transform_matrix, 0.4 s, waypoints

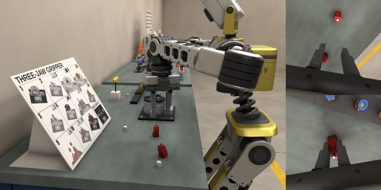R 378 -333 888, 0 -1 -100, 48 -88 1, 15. L 296 300 980, 0 0 -100, -95 -30 0, 36. Base. Camera 242 1135 1257, 13 -96 -26, -99 -13 0
right matrix: 0.875 0.484 0.001 0.378 0.484 -0.875 -0.005 -0.333 -0.001 0.005 -1.000 0.888; gripper: 0.015
left matrix: 0.301 -0.954 0.000 0.296 -0.954 -0.301 -0.003 0.300 0.003 0.001 -1.000 0.980; gripper: 0.036
base: 0.000 0.000 0.000

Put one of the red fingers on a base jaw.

right matrix: 0.875 0.484 0.001 0.378 0.484 -0.875 -0.006 -0.333 -0.002 0.005 -1.000 0.892; gripper: 0.000
left matrix: 0.293 -0.956 -0.005 0.296 -0.956 -0.293 0.001 0.301 -0.002 0.005 -1.000 0.979
